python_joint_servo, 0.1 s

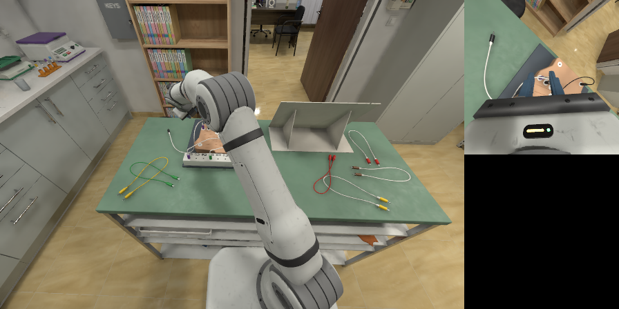R joints -33 43 76 -40 33 17, 740 344 171, 63 -1 -78, 55 -71 45, 30. Torso joints 541. Base. Head 0 48. Camera 3 150 690, 67 0 -74, 0 -100 0
arm.servo_j([-0.572, 0.756, 1.333, -0.698, 0.577, 0.292])
arm.gripper.move(0.030)
torso.move(0.541)
base.move(0.000, 0.000, 0.000)
head.move(-0.001, 0.838)

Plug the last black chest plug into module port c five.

arm.servo_j([-0.578, 0.769, 1.317, -0.712, 0.558, 0.154])
